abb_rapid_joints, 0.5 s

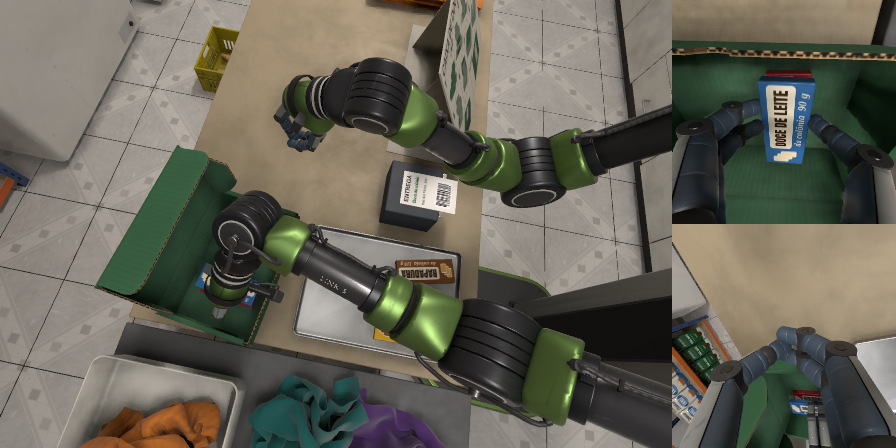R joints -12 30 96 -24 -73 -158, 723 -147 169, 29 -8 -95, -92 24 -30, 0, tips 0 -1 143, 12 2 144, -12 1 145. L joints -14 49 48 -39 -90 -85, 765 125 55, 16 -6 -99, 16 99 -3, 43, tips 0 32 145, 12 -29 146, -12 -27 146. Torso joints 553. Base. Camera 590 201 727, 3 -34 -94, -97 -24 5
T_ROB_R: MoveAbsJ [-12.1,30.2,96.2,-23.5,-72.9,-157.6], vmax, fine, tool0;
T_ROB_R: g_MoveTo 0.0;
T_ROB_R: Set_thumb [0.0,-1.2,142.9];
T_ROB_R: Set_index [11.5,1.5,143.8];
T_ROB_R: Set_middle [-11.5,0.6,144.9];
T_ROB_L: MoveAbsJ [-13.6,48.9,48.0,-39.0,-90.5,-84.6], vmax, fine, tool0;
T_ROB_L: g_MoveTo 42.8;
T_ROB_L: Set_thumb [0.0,31.9,144.6];
T_ROB_L: Set_index [11.5,-28.8,146.4];
T_ROB_L: Set_middle [-11.5,-27.2,146.4];
Set_torso [552.6];
Set_base [0.0,0.0,0.0];

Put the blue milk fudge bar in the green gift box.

T_ROB_R: Set_thumb [0.0,18.0,131.3];
T_ROB_R: Set_index [11.5,-10.8,137.5];
T_ROB_R: Set_middle [-11.5,-14.0,136.9];
T_ROB_L: MoveAbsJ [-13.5,49.5,44.0,-39.0,-87.8,-82.5], vmax, fine, tool0;
T_ROB_L: g_MoveTo 28.4;
T_ROB_L: Set_thumb [0.0,16.7,141.4];
T_ROB_L: Set_index [11.5,-15.9,143.3];
T_ROB_L: Set_middle [-11.5,-15.1,143.3];
